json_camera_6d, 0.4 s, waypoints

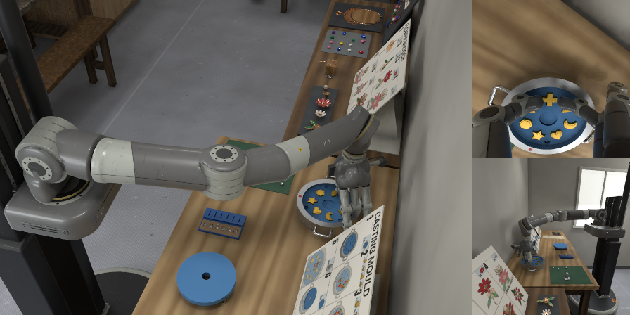R 314 128 1447, 1 75 66, 17 65 -74, 25, tips 0 -26 158, 30 110 169, 0 22 160, -30 111 168. Camera 1122, -1 -72 -69
{"arm": {"position": [0.314, 0.128, 1.447], "rotation": [0.986, -0.121, 0.114, 0.165, 0.654, -0.738], "gripper": 0.025, "thumb": [0.000, -0.026, 0.158], "index": [0.030, 0.110, 0.169], "middle": [0.000, 0.022, 0.160], "ring": [-0.030, 0.111, 0.168]}}

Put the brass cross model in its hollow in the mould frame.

{"arm": {"position": [0.291, 0.103, 1.443], "rotation": [0.998, -0.045, 0.033, 0.055, 0.665, -0.745], "gripper": 0.015, "thumb": [0.000, -0.021, 0.158], "index": [0.030, 0.124, 0.157], "middle": [0.000, 0.017, 0.160], "ring": [-0.030, 0.125, 0.157]}}
